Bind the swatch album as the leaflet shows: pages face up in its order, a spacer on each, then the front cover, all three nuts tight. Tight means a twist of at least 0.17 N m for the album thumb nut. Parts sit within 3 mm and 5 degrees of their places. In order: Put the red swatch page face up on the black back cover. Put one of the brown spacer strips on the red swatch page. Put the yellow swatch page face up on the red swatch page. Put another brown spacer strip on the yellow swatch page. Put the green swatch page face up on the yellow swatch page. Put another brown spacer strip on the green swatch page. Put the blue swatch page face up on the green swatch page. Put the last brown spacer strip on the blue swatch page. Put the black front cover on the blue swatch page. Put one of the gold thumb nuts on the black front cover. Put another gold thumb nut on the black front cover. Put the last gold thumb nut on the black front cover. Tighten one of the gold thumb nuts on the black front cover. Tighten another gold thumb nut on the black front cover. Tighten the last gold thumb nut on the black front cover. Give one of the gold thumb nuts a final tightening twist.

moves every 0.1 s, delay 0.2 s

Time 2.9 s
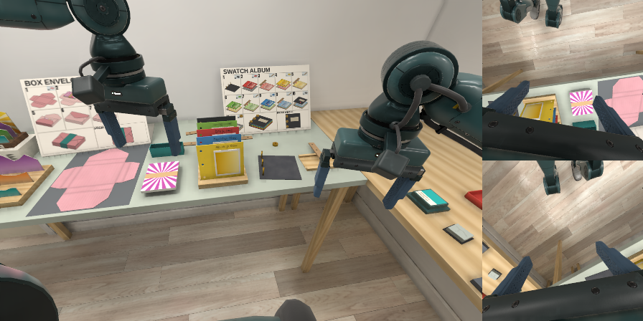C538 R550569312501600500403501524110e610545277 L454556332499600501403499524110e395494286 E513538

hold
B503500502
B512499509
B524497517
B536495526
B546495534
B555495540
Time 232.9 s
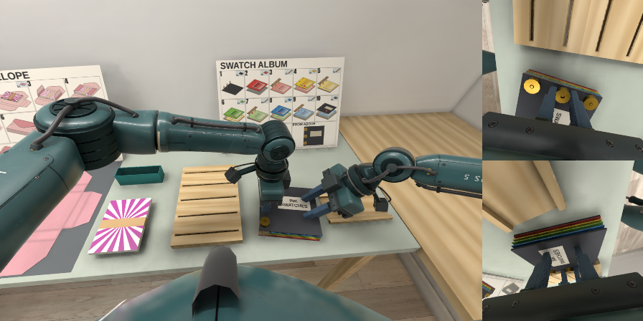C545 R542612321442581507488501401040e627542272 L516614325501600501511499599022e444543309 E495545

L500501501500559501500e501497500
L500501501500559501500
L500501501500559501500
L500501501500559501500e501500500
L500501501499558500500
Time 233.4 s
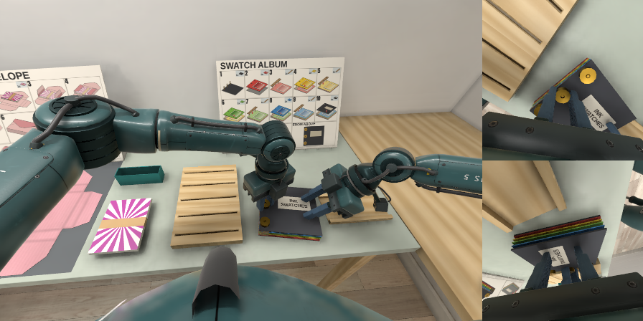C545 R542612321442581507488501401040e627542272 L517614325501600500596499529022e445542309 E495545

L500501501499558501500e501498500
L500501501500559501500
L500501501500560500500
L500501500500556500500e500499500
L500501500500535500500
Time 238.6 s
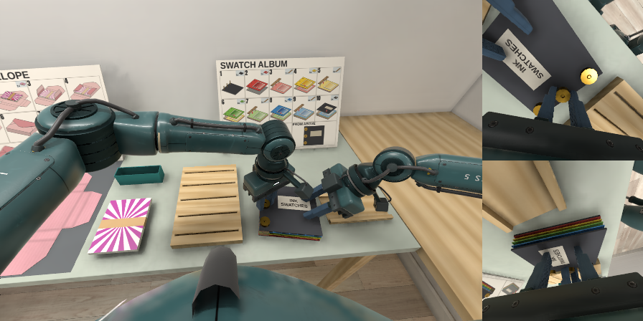C545 R542611321442581507488501401040e627542272 L516614324499600501410499457022e444544309 E495545

L500500500500559501500
L500500500499558501500e501497500
L500500500499558501500
L499500500500558501500
L499500500500559501500e500498500
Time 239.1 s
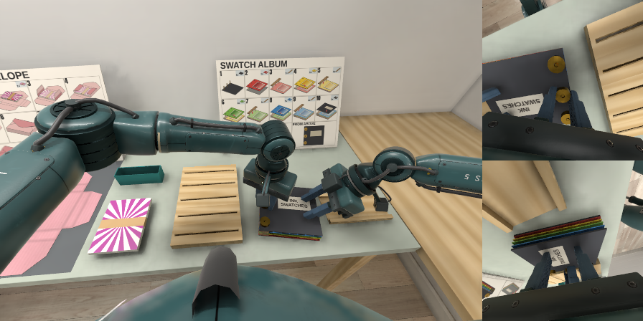C545 R542611321442581507488501401040e627542272 L516614324500600502419499558022e444543309 E495545

L499500500500559501500
L499500500500559501500
L499500500500558501500e500498500
L499500501500559501500
L499500501500559501500
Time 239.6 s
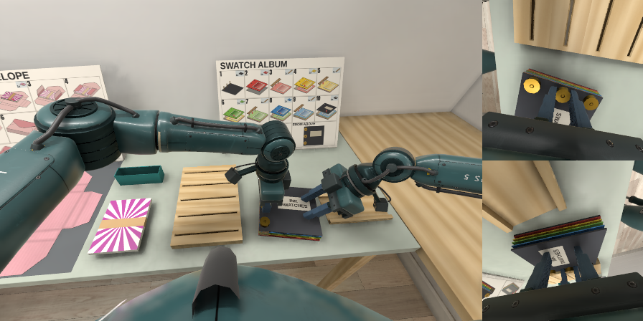C545 R542612321442581507488501401040e627542272 L516614325501600501521499598022e444543309 E495545

L499500501500559501500e500498500
L499500501500559501500
L499500502500558501500
L500500502500559501500e501497500
L500500502500558501500
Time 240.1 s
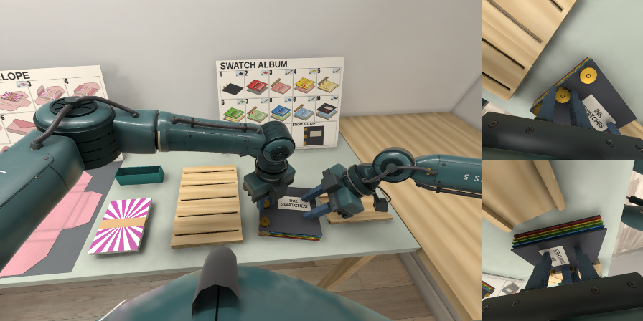C545 R542612321442581507488501401040e627542272 L517614324501600500592499540022e444542309 E495545

L500500502500558501500
L500500502500559501500e502499500
L500500501500559500500
L500500501500546500500
L501500501500524500500
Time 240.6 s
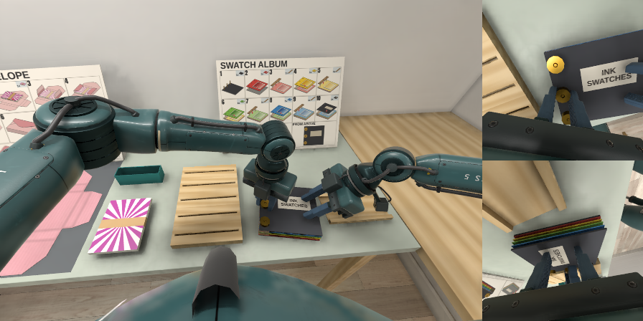C545 R542612321442581508488501401040e627542272 L517615324500600499573500432022e445542309 E495545

hold
hold
hold
L501500501500500500514
L501500501500500500510
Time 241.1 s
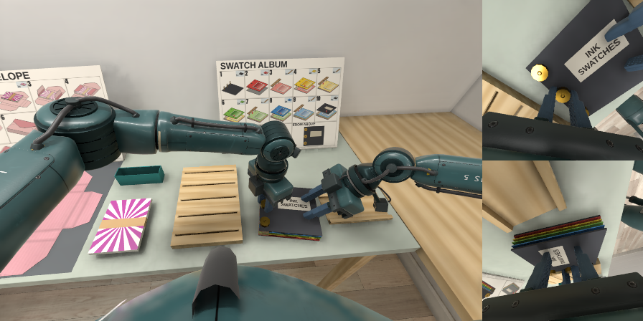C545 R542612321442581508488501401040e627542272 L517615324499600499548500412022e445543309 E495545

hold
L500500500
L500500500500487500500e499497500
L500501500500464500500
L500501500500448500500e500499500
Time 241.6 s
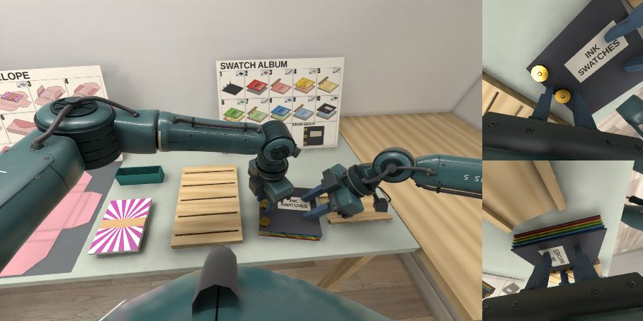C545 R542612321442581508488501401040e627542272 L517614324499600499549500413032e445543309 E495545

L500500501500442500500
L500500501500442500500
L501501501500440500500e501499500
L501501500500441500500
L501500500501441500500
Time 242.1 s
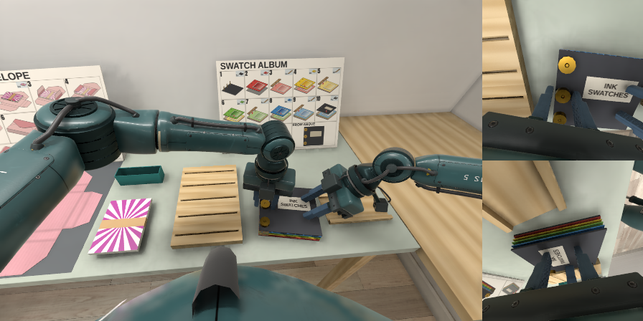C545 R542612321442581508488501401040e627542272 L517615325501600499600499499032e445542309 E495545

L500500500500442500500
L500500500500442500500e500499500
L500500501500441500500
L501500501500441500500
L500500501500440500500e500500500
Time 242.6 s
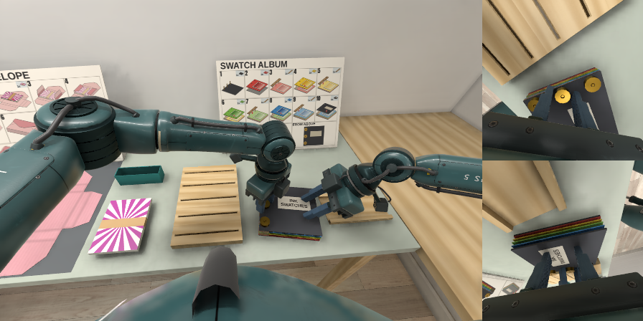C545 R542612321442581508488501401040e627542272 L516614325501600501559499580032e445542309 E495545

L500500500500442500500
L500500500500442500500
L500500500500441500500e500499500
L500500500500441500500
L501500500500442500500
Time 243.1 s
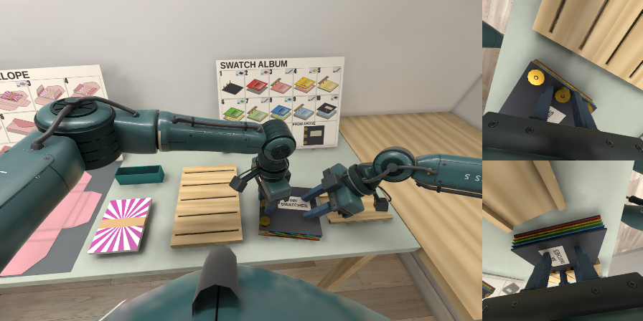C545 R542611321442581508488501401040e627542272 L516614325500600501458499591032e445543309 E495545

L500501500500441500500
L500501500501441500500e500501500
L500500500501441500500
L500500501500441499500e499499500
L500500501500442499500
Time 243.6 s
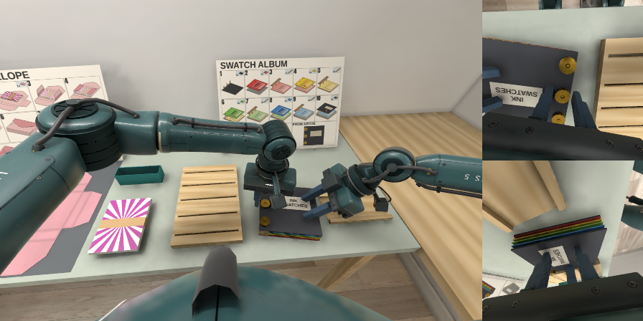C545 R542611321442581508488501401040e627542272 L516614324498600501400498508032e445543309 E495545

L500501501500442500500
L500501500500441500500e499502500
L500500501500441500500
L500500501500453500468
L501500501500476500500
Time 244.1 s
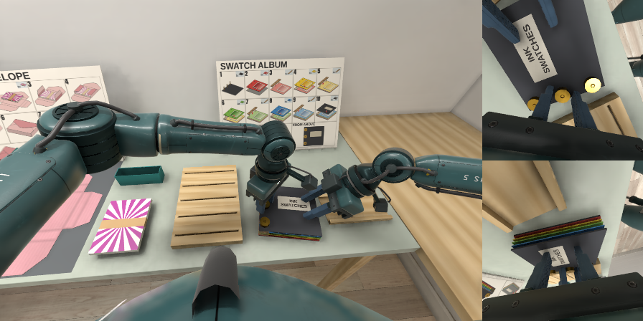C545 R542612321442581508488501401040e627542272 L516614323499600500444499417032e444544309 E495545

hold
hold
hold
hold
L500500500500513500500e499497500
L500500500500535500500
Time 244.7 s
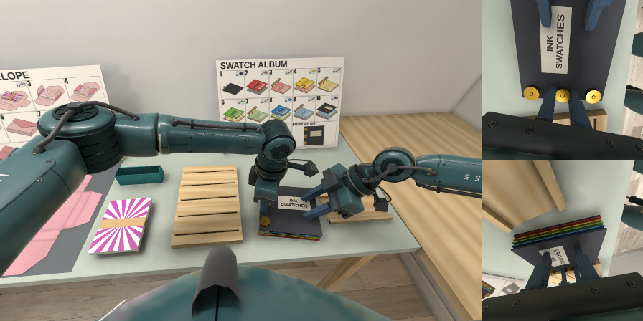C545 R542612321442581508488501401040e627542272 L516614323498600499472499404022e444545309 E495545

L500500500500552500500e499497500
L500500500500558500500
L500500500500559500500
L500500500500559500500e499498500
L500500500500558500500
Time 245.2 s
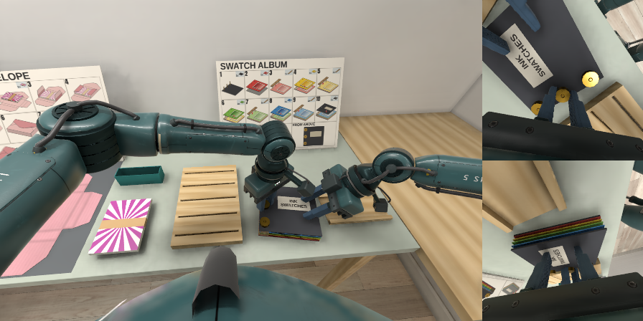C545 R542612321442581508488501401040e627542272 L516614324499600501414499449022e444544309 E495545

L500500500500558500500e502496501
L500500500500559501500
L500501500500559501500
L500501500499559501500e502498500
L500501500500559501500
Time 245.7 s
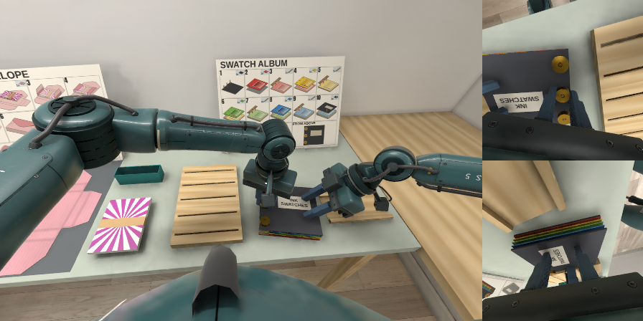C545 R542611321442581507488501401040e627542271 L516613324500600502419499558022e444542309 E495545

L500501500500558501500
L500500500500558501500
L500500500500558501500e501498500
L500501500500559501500
L500501500500559501500
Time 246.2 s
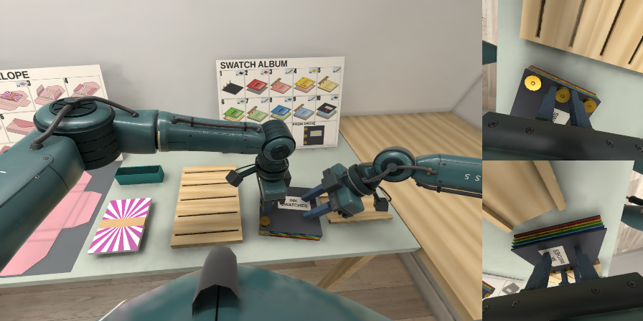C545 R542611321442581507488501401040e627542272 L516614325501600501510499599022e444543309 E495545

L500501500499560501500e501498500
L500501500499559501500
L500501500499559501500
L500501500500558500500e499498500
L500501500500559500500
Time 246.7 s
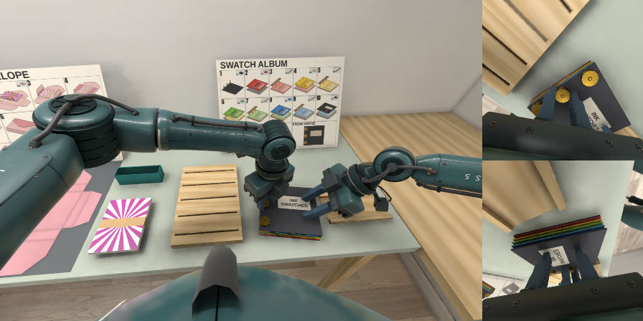C545 R542611321442581507488501401040e627542272 L517614325501600500587499549022e445542309 E495545

L500501500499559501500
L500501500499559501500
L501501500500559501500e502498500
L500501500500559500500
L500501500500546500500
